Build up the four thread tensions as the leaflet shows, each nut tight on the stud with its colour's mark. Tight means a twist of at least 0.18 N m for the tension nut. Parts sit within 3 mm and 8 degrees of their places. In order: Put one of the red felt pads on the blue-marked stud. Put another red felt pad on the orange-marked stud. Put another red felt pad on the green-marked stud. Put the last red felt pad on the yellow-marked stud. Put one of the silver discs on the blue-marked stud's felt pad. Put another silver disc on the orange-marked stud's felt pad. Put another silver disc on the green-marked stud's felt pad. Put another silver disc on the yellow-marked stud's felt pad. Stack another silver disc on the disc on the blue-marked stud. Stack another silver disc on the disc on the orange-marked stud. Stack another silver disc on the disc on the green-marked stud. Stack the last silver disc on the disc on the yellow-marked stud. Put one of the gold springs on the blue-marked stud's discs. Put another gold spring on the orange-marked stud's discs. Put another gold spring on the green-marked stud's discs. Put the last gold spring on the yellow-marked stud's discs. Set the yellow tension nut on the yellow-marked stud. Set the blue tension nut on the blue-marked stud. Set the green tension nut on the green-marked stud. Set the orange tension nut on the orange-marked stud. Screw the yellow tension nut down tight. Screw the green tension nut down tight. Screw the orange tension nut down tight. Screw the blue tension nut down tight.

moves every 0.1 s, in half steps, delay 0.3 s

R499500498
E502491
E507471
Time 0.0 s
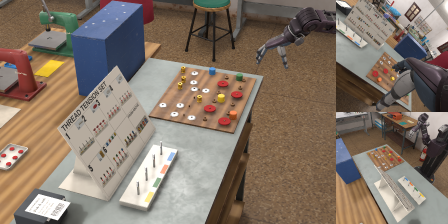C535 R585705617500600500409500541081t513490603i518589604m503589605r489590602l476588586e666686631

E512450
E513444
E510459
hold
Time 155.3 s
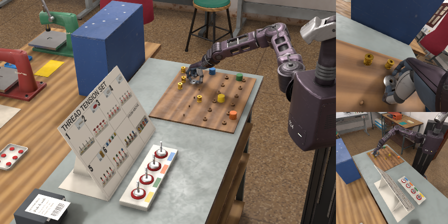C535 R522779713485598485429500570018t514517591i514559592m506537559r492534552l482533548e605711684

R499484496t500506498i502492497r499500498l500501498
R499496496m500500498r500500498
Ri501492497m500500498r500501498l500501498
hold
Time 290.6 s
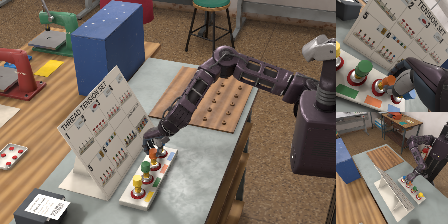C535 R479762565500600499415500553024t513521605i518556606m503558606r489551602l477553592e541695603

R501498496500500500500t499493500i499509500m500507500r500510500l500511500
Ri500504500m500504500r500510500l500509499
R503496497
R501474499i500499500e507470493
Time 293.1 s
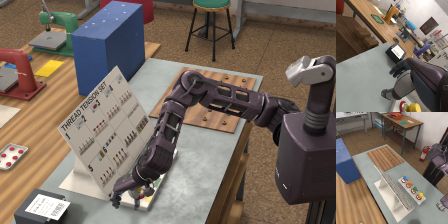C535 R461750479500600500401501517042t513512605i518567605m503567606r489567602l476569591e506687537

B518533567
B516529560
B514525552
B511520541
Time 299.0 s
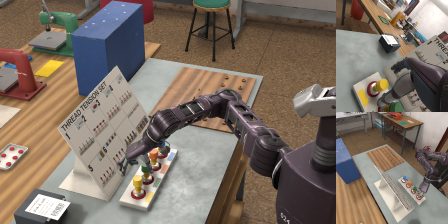C535 R467753532500600500400500495079t513493604i520585606m505585606r491535574l481538577e542720576

Rr500500499l500500498
Rr500500499e500484500
Rr500500499e505464504
Rl500500499
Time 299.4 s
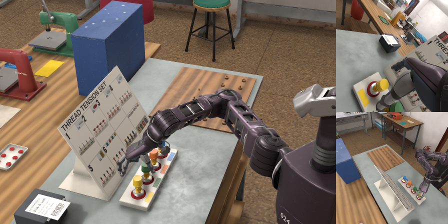C535 R467753532500600500400500495081t513489603i520587605m505589605r492534557l482532553e542720576

hold
hold
hold
Re505394492
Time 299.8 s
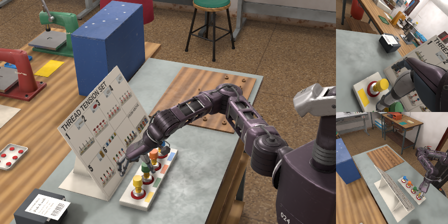C535 R467753532500600500400500495081t513489603i520588605m505590605r492534556l482532551e542716577

Re504370488
Re498380482
Re494414480
Re497434481
Re495440477
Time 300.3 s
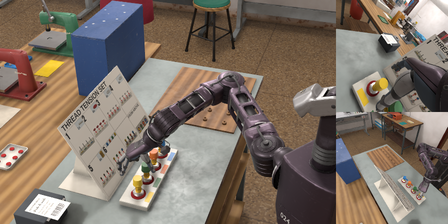C535 R467753532500600500400500496081t513489603i520588605m505590605r492534556l482532551e544704576

Re493440474
Re491440470
Re489438464
Re486440459
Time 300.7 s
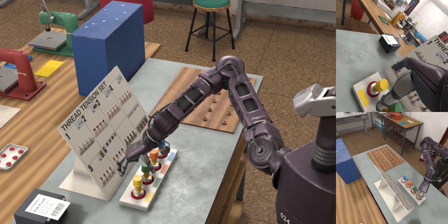C535 R467753532500600500400500495081t513489603i520588605m505590605r492534556l482532551e542685570

Re485444458
Re485454462
hold
hold
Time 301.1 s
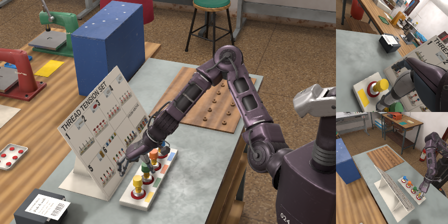C535 R467753532500600500400500495081t513489603i520588605m505590605r492534556l482532551e540675564

hold
R502504499t500505501i500495500m500494500
R499508498t500512501i500488500m500488500
R499516498t500513501m500488500
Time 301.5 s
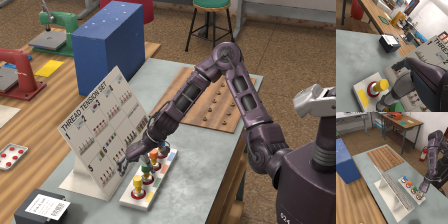C535 R467753532500600500400500495081t513489603i520588605m505590605r492534556l482532551e538669559

R499524498t500513500i500493499m500488500
R501530497t500511500i500492499m500489500
R502532499t500509500i500496500m500495500r500500499l501501499
R501524497t500504500i500497500m500496500r500501500
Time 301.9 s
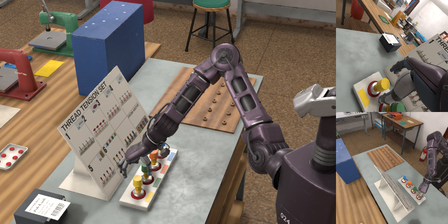C535 R467756532500600500400500495062t513502605i519575605m505578605r492534556l482532551e537671561

R501514497500496500500t500508499i500496500m500496499r500500499
R501506497500470500500t501518497i500490499m500490498r500500498l500500498
R502502499502444499500t500504500i500497500m500497500r500499500l500499500
R498498501501428502500t499493501i500502500m500503501r500500501e443424408
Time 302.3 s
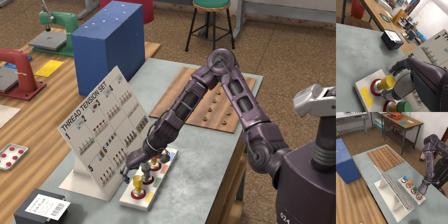C535 R467762532500600500400500495046t513511605i519570605m505569605r492534555l482533550e535677564

R493496497499414503500t499488501l500500501e424442399
R498500494500398500500t499493500
R504502495501394497500
R506500498499394498500
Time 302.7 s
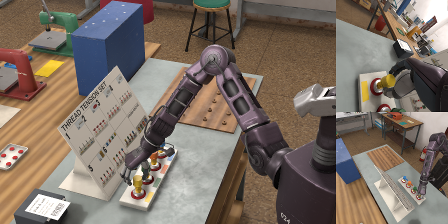C535 R466762532499600500415499447042t513513605i519567605m505567605r492534555l482533550e526666549

R504500500499394498500
R503500501500394500500e449548487
R502500499500396500500
R502500496500406500500t500508500i500493500m500493500
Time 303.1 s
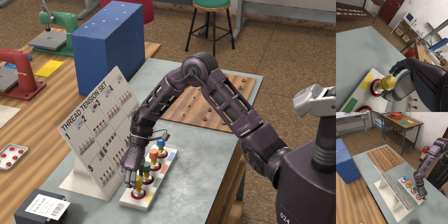C535 R467762532500600500478500402045t512510604i519568605m505568605r492534555l482533550e514671543

R503500498502442499500t500513500i500488500m500488500
R502498499502476499500i500488500m500488500
R502498499500492500500t501504500i500499500m500498500
R502498499500506500500t502513497i500495499m500496498r500500498l500500499
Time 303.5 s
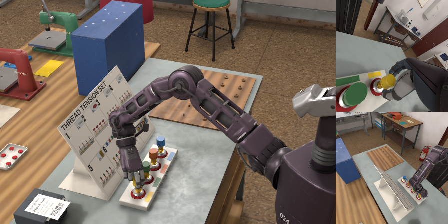C535 R467762532500600500538500408037t512514604i519564605m505564605r492534555l482533550e507678541

R501498497500544500500t503525491i499489496m500490495l501500498
R502498496500584500500t503529488i498485495m500487494r500500497e532468517
R502498496498602501500l501500498
R502498496500606500500t504530487i498484495m499487495r500500498l500500498
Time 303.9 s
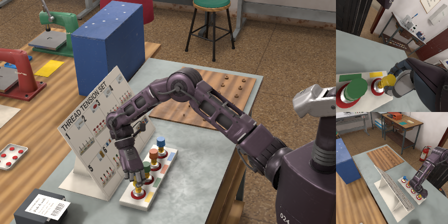C535 R467762532500600500539500408023t513522604i520558605m505557605r492534554l482533549e506679540

R502496496500606500500r500500498l500500498
R500498496500604500500r500500498l500500498e547464510
R498498497498606501500
R498496497501606502500t507530488i498486496r500500498l500501498
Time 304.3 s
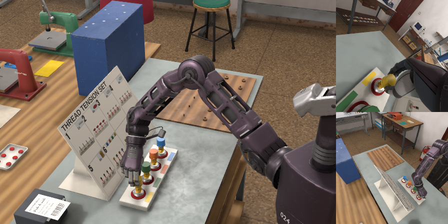C535 R467762532500600500459500409021t510523604i520556605m505556604r492534551l482533546e517669544

R501498497502600499500t507529488i498487496m500489496
R502500496499594498500t506527490i498489497m500491497r500501498e564568597
R501500494499596498500t505525491m500492497l500501499
R500498496500602500500t506523492i497489497
